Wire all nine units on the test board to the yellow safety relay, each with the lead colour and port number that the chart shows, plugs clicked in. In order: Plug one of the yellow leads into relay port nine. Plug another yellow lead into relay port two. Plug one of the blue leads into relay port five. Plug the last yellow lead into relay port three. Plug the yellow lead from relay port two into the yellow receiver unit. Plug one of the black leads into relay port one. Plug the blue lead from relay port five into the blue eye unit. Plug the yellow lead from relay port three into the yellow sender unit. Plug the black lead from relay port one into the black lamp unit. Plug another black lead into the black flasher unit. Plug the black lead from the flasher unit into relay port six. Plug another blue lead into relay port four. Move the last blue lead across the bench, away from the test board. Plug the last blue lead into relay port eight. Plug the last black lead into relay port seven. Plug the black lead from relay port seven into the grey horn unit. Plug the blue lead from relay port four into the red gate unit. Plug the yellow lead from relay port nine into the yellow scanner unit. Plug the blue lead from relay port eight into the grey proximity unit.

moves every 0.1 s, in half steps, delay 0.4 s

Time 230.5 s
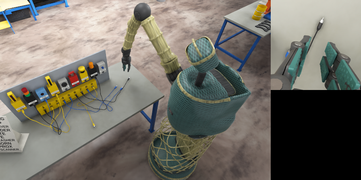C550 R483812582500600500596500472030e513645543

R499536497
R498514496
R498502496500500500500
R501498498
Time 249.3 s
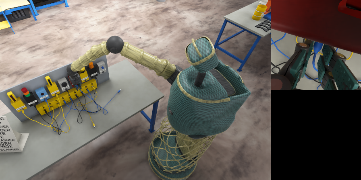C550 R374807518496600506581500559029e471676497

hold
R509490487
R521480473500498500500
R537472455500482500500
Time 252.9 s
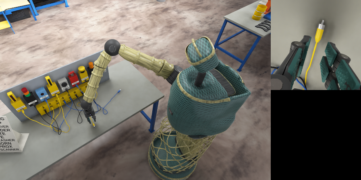C550 R410840453501600500411501454030e464690508

R501514498500498500500
R499528497500496500500
R501542496500496500500
R501548496500496500500
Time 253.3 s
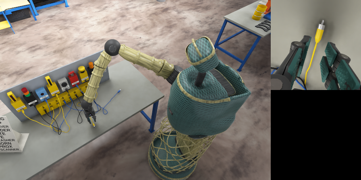C550 R410840453500600500411500454030e464690508

R499540497
R499524497
R503510499
R503502499
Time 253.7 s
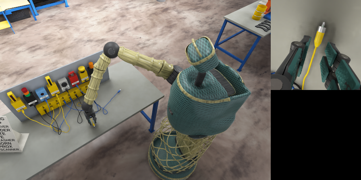C550 R410847452500600500412500452030e462694506

hold
hold
R501502498500500500490
R501502498500500500490
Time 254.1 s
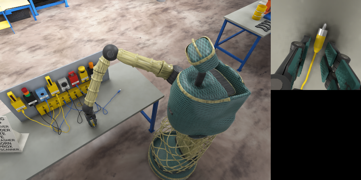C550 R410852452500600500413500451031e460698504

R500502500500500500475
hold
hold
hold
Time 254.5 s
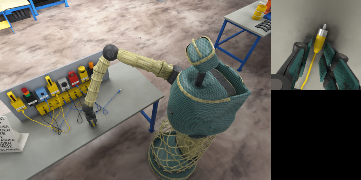C550 R410852452500600500413500451025e460698504

R500490500
R501472498
R503448499498510499500
R506426502498526499500e524448518
R511414505500540500500e532434514
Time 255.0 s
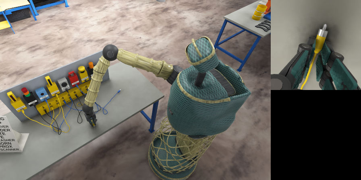C550 R410852452500600500413500451013e460698504

R516412506501548498500e537426506
R513416509499554497500
R511424519498558499500
R510438536498558499500
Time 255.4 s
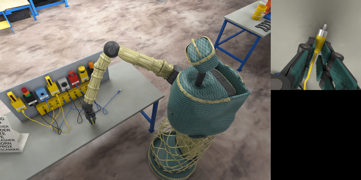C550 R410842452500600499409500459013e464691507

R505452549498560499500
R504464555498562499500
R501474559500562500500
R503480560500562500500
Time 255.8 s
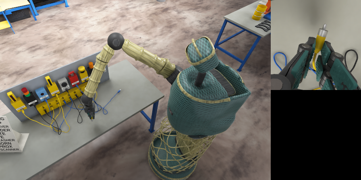C550 R413826454500600498400500492013e472675508

R503484557500562500500
R501486556500562500500
R499488555500562500500
R499490552500564500500
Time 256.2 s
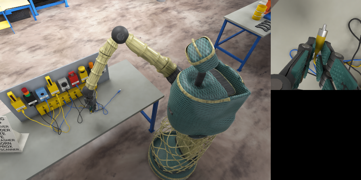C550 R414816465499600497407500537013e479666510

R496490553502564501500
R494490552502564501500
R493492550502562501500
R490494551502562501500
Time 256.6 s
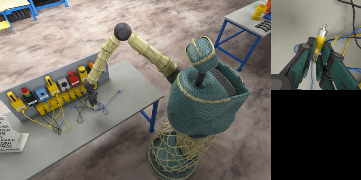C550 R414813479497600497438501579013e483660510

R487494552501562503500e503496485
R486492553501562503500
R485490555502560501500
R484490557502560501500
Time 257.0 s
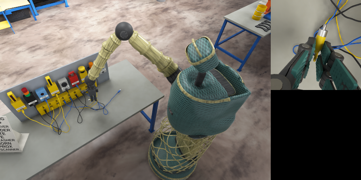C550 R413811490496600499482500598013e486657506

R480490559502560501500
R476490564502558501500
R472492570502554501500
R467494567502548501500
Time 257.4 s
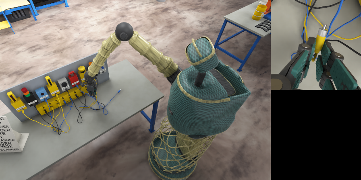C550 R410810502494600501528500596013e486656502

R463496562502542501500
R466496550502530501500
R474498535502514501500
R485498522
